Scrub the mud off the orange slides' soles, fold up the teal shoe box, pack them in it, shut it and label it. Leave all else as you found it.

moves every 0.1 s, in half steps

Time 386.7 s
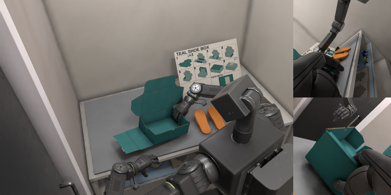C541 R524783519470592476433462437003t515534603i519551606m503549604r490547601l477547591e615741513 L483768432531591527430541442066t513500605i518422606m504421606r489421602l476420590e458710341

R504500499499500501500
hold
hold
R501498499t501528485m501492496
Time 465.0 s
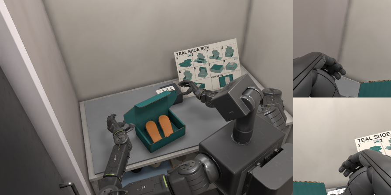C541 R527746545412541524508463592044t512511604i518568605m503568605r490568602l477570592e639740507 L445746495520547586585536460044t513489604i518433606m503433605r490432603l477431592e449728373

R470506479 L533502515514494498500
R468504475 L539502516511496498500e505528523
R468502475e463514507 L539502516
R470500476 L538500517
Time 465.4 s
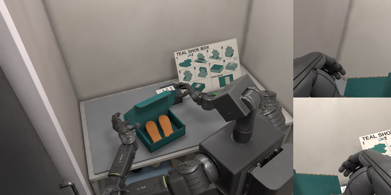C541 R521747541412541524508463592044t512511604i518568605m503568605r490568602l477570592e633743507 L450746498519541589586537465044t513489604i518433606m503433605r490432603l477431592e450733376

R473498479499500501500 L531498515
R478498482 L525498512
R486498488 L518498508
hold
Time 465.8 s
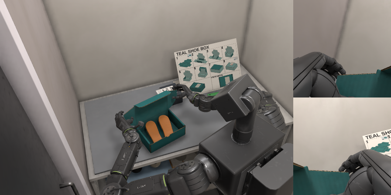C541 R518747539412541524509464593044t512511604i518568605m503568605r490568602l477570592e629745508 L454746500519541589586537465044t513489604i518433606m503433605r490432603l477431592e450735379

hold
hold
hold
R502498496t500503500i500497500m500497500r500497501l500498500 L503500500t500497500i500503500m500503500r500503500l500501500
Rt500505500i500495500m500495500r500495501l500496500 Lt500494500i500505500m500505500r500505500l500503500
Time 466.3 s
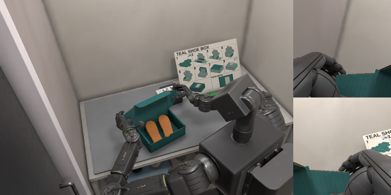C541 R518747539412541524509464593041t512513604i518566605m503566605r490567602l477568592e629745508 L454746500519541589586537465041t513488604i518434606m503434605r490433603l477431592e450735380

R502496496i500495500m500495500r500495500 L501500501i500505500m500505500r500505500
R502496496t500504500i500495500m500495500r500495500l500496500 L501500501t500495500i500506500m500505500r500506500l499503500
Rt500504500i500495500m500495500r500495500l500496500 Lt500496500i500506500m500505500r500506500l499503500
Rt500504500i500496500m500495500r500495500l500496500 Lt500496500i500506500m500505500r500506500l500503500
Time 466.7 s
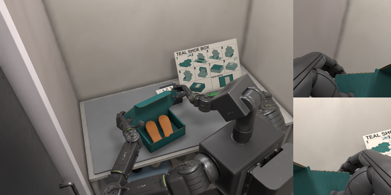C541 R518746538412541524509464593029t513518604i518559605m503560605r490560602l477563592e629745508 L454746501519541589586537465028t513481605i518442606m503441605r490441603l477435592e450735380

Rt500504500i500496500m500495500r500495500l500496500 Lt500496500i500506500m500505500r500506500l500504500
Rt500504500i500496500m500495500r500495500l500496500 Lt500496500i500506500m500505500r500506500l500504500
Rt500504500i500496500m500495500r500495500l500496500 Lt500496500i500506500m500505500r500506499l500504500
Rt500504500i500496500m500495500r500495500l499496500 Lt500496500i500506500m500505500r500506499l500504500
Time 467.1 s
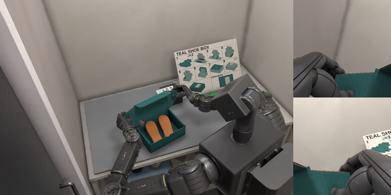C541 R518746538412541524509464593019t513522604i518555605m504554605r490554602l477558592e629745508 L454746501519541589586537465017t513477605i518448606m503447605r490448602l477440592e450735380

Rt500504500i500496500m500495500r500495500l499495500 Lt500496500i500501500m500506500r500506500l500505500
Rt500504500i500496500m500495500r500495500l500495500 Lt500495500m500506500l500505500
Rt500504500i500495500m500495500r500495500l500494500 Lt500495500m500506500r500505500l500506500
Rt500504500i500495500m500495500r500495500l500494500 Lt500495500m500506500l500506500
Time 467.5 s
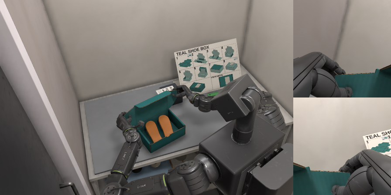C541 R518746538412541524509464593009t513527605i518549605m504547605r490548602l477552592e629745508 L454746501519541589586537465008t513472605i518449606m503454606r490453603l477447592e450735380

Rt500505500i500495500m500495500r500495500l500494500 Lt500499499i500502499m500501499r500501499l500507500
Rt500501500i500499500m500499500r500495500l500493500 Lt501485495i499510497m501503498r500503499l500508500
Rt501515495i499493497m500498498r500496499 Lt503473487i499516494m501506496r500505498
Rt503528486i499486493m500495496r500496498 Lt505467482i499517492m501509495r501506498
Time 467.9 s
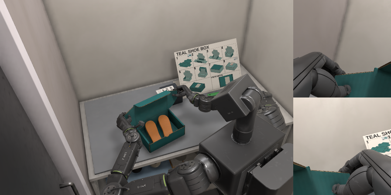C541 R518746538412541524508464593002t513530604i517546605m503544604r489544603l477544592e629745508 L454746501519541589586537464000t513467603i518454604m504456605r489455602l477455592e450735380

Rt505534480i499483491m500492495r501494497 Lt504470483m500509495r501506498
Rt504530483i499486493r501494497 Li500515493m500510495l500502500
Ri499485493m501491496l500499500 L500498497501498501500
Lr501505498
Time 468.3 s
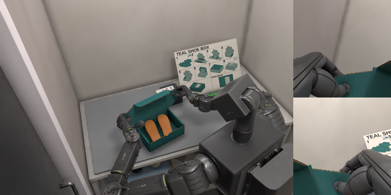C541 R517746538412541524508464593000t513533603i517545604m502543604r489543602l477543592e629745508 L455746501519541589585538464000t513466603i514455604m503457605r490456602l477457592e450735380

hold
hold
R506498497 L500498494
R506496495 L505498493
R505496490 L507500490
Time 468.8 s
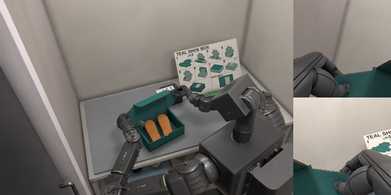C541 R518746538412541524508464593000t513533603i517544604m502543604r489543602l477543592e629745508 L455746501519541589585538464000t513466603i514455604m503457605r490456602l477457592e451735380

R506498489 L509500489
R505498485 L513500488t504472484i502516492
R503498483 L515500489
R502498482 L516500491
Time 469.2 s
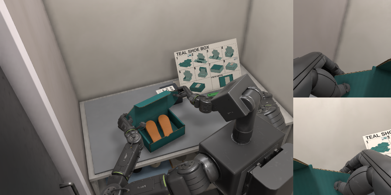C541 R518746536412541524508463593000t513534603i517545604m502543604r489543602l477543592e629745508 L456746499518541589586538465000t513466603i518455604m503457605r490456602l477457592e451736379

R499500482t503527485m502491495r501494497 L517500492t503473485i499514493m501510494r500505497
R496500481500500500500 L519498494
R496498481i500484492m502490494l501499499 L519498496
R495498486 L516498496i499516492m498511493r501503499
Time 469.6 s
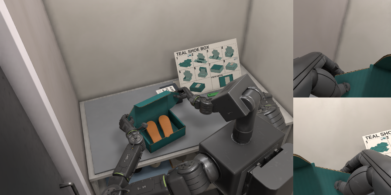C541 R519746534412541525509463593000t513535602i516545604m504543604r490541601l477542592e629746507 L458746498518541589586538465000t514465602i517454604m507457604r490459600l477457592e451736378

hold
Rt502526486m501491495r501497499 Lt501475486m499510494r500501500
Lm502507496
hold
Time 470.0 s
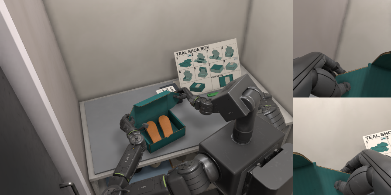C541 R518746533412541525509463593000t513535602i516546604m503543604r490541601l478542591e629746507 L459746497518541589586538466000t515465602i520454604m503458604r490460600l477457592e451736378

hold
R496498490t502525486i500482491 L510500502
R496498487 L511500500
R495500483 L516500499
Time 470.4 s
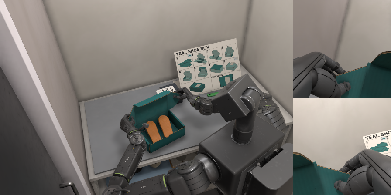C541 R518746532412541525509463593000t513535603i518546605m503542604r490540601l478542591e629747507 L459747497518541590586538466000t515464602i520453605m503458604r490460600l477457592e451736378

R495500480 L517498498
R492500477 L520498498t499476486r500501500
R491498476 L521498499
R490498477e486502502 L521498499
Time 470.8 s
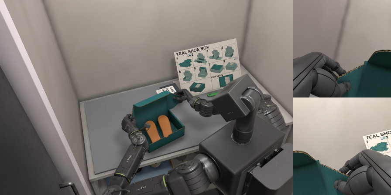C541 R518746530412541525509463593000t514535603i518546605m503541603r491538600l478542591e628748507 L461747497518541590586538466000t516465603i520453605m503459603r490461600l477457592e451737378

R491498478 L521500499
R489500480 L520500501m501505498r501501500
R489500483 L518498502
Rt499527485m501495497
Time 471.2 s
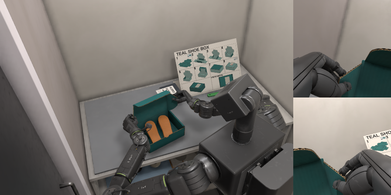C541 R517746527412541525510464593000t515534603i518546605m503540603r491538600l478542591e627748507 L463747496517541590586538466000t517465603i520452605m504459603r491461600l477457592e451737378

Ri499483492 Lt496475486
R495500491
Rt498526485i499480490
Li497520490m500504498
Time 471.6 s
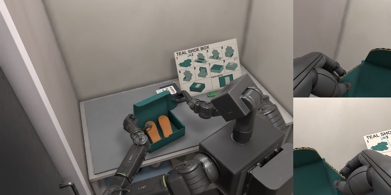C541 R517746527412541525510463593000t515534603i516547605m503541603r491538600l478542591e626748507 L463746496517541590586538466000t516465603i519452605m504459603r491462600l477457592e451737378

hold
R495500491t498514494i500489496m501497498 L513500502500504500500t497487494i499510496m500502499
R495502486t499500500i499500500m500501500 L516502499499504499500t501500500i501501500m500501500
R497506479499496499500t500499500i499501500r500501500l500501500 L520504495t501501500i502499500m501500500r500499500l500499500
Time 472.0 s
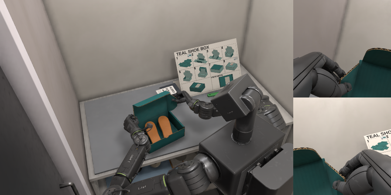C541 R516747526412541525509464593000t515533604i516548605m503542603r491538600l478542591e626749507 L464747496518541589586537466000t517467603i518451605m503458604r491462600l477457592e451737378

R495508474496496498500t500499500i499501500m499502500r500502500l500502500 L522506491496504498500t500501500i501499500m501499500r500498500l500498500
R495508474494496497500t499498499i500501499m500502500r500503500l500503500 L522504491494506497500t499502500i501499500m500498500r500497500l500497500
R494504479492496497500t499498500i500501500m500502500r500504500l500504500 L520502495493508495500t499502500i501498500m500498499r500496500l500496500
R491500481489494494500t498491500i500507499m500512500r500514501l499512501 L521498499490508493500t498509500i501493500m500492499r500486501l500490500
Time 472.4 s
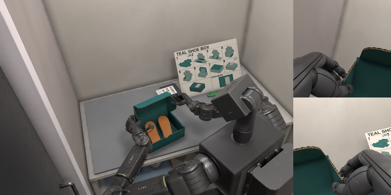C541 R516748523413543522507467594007t515530603i516554606m503546604r491542600l477546591e625750506 L467748495521543588586534462007t517470604i519445606m503455604r491458600l477453592e451737378

R489498485486492494500t497484501i501512499m500513500r499518502l499514501 L521496502489510491500t496515500i500488499m500485500r499482502l500484500e491478508
R488496487486492494500t497487501i502511499m500515501l498514501 L520494504486510491500t496513501i500489499m500486501l500486500
R489496488486492494500t499494500i502507499m500508501r499509501l500508500 L517494503488510492500t498507501i499492499m500491502r499491501l500491499
R492494488487494495500t500499500i502502500m500503501l501505500 L514494501490508493500t499501501m500496501
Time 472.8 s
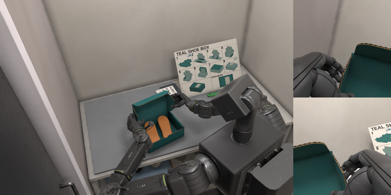C541 R514747521413548515503474597035t513517604i517569604m503561605r490560602l476561592e623749507 L469747495527548583586527456036t513483604i518430605m503440605r490440602l477438592e450733379

R495494491492496497500t500501500i502498500 L511494500492506494500t500499500i499501500
R495496494493496498500i502496501r500501500 L510496502i500504500m500499500
Ri502494500 Li500506501
Ri502494500 L506498500i501507501
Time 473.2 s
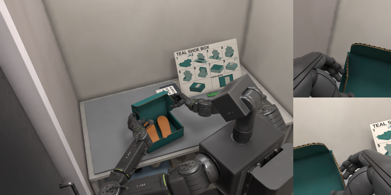C541 R513747520414549512501478598034t513518604i518567605m503561605r489561602l477563592e623748508 L470747496530550582586524454035t513482604i517430605m503439605r490439602l477437591e449732379

Ri501493500 Li501508500
Ri500493500 Li501508500
Li501508499
Ri500495500 Li501507499
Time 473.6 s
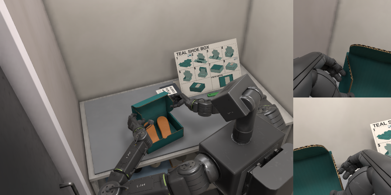C541 R513747520414549512501478598032t513518604i518563605m503561605r489561602l477563592e622748508 L470747495530550581586524454032t513482604i517436605m503439605r490439602l477437591e449732379

Li501506499
Li501505500
hold
hold
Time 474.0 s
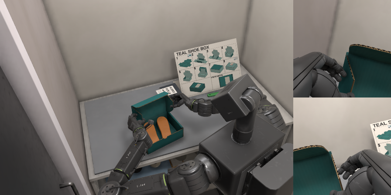C541 R513747520414549512501478598031t513518604i518562605m503561605r489561602l477563592e622748508 L470747495530550581586524454031t513482604i518438605m503439605r490439602l477437591e449732379

hold
Li500502500
R499498496501500499500
R497498494500504500500 Li500501500
R495498491500510500500i500498500e477506502
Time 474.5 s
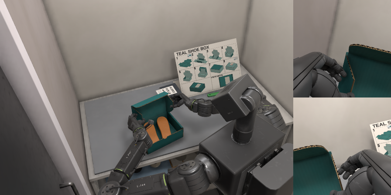C541 R513747520414549513502478598031t513518604i518562605m503561605r489561602l477563592e622748508 L470747495530550581586524454031t513482604i518438605m503439605r490439602l477437591e449732379

R492500491500514500500 Li501501500
R489500491500516500500 Li501501500
R489498491501514501500
R492498491501510501500e468524489 Li500501500
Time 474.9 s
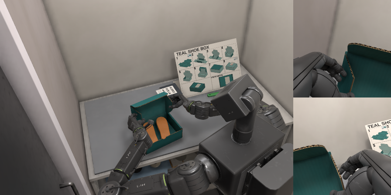C541 R512747519415549520510478597031t513518604i518562606m503561605r489561602l477563592e617750508 L470747495530550581586524454032t513482604i518437606m503439605r490439602l477437591e449732379

R495498491500506500500
Ri500498499 Li500500499
hold
hold
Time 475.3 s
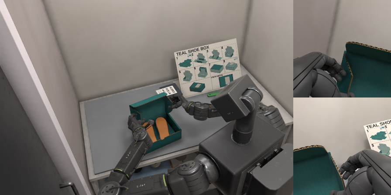C541 R511747518416550522512478597031t513518604i517562605m503561605r489561602l477563592e614752507 L470747495530550581586524454032t513482604i518436605m503439605r490439602l477437591e449732379

Ri500499500 Li500501500
hold
Lm500496500
Ri501499500 Lm500488500
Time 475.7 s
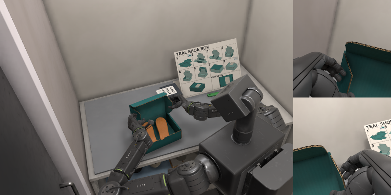C541 R511747518416550522512478597031t513518604i517562605m503561605r489561602l477563592e614752507 L470747495530550581586524454033t513482604i518436605m503436605r490439602l477437591e449732379

R500500500 Lm500485502
Lm500485501
Lm500484499
Lm500484498
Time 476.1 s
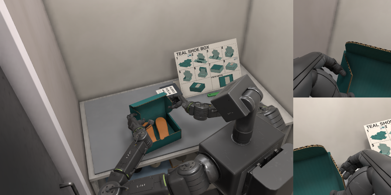C541 R511747518416549522512478597032t513518604i518563605m503561605r489561602l477563592e614752507 L470747495530550581586524454044t513482604i518436605m503416606r490439602l477437591e449732379

Lm500486498
Lm500490498
Lm500495499
hold
hold
